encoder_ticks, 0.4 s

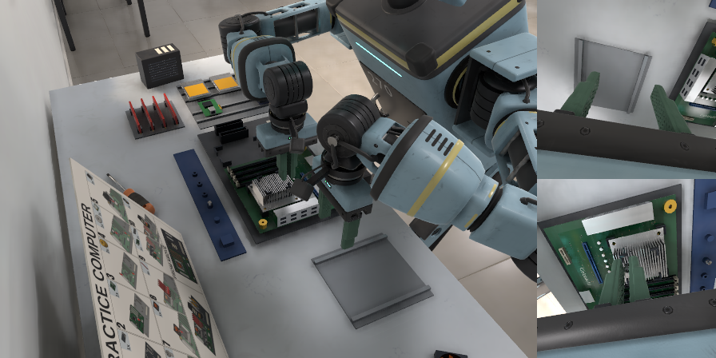R joints 118 -2 -81 89 -93 99 1, 430 91 116, 0 0 -100, 100 0 0, 8. L joints 116 62 -71 121 96 -104 60, 432 293 153, 1 0 -100, 1 -100 0, 67. Torso joints 357. Base. Camera 739 734 732, -29 -69 -66, -92 40 -2
3389,2029,1129,3066,993,3177,2057,8,3371,2755,1241,3425,3139,866,2726,67,357,0,0,2048

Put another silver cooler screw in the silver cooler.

3359,2010,1101,3085,967,3151,2093,6,3371,2755,1241,3425,3139,866,2726,67,357,0,0,2048
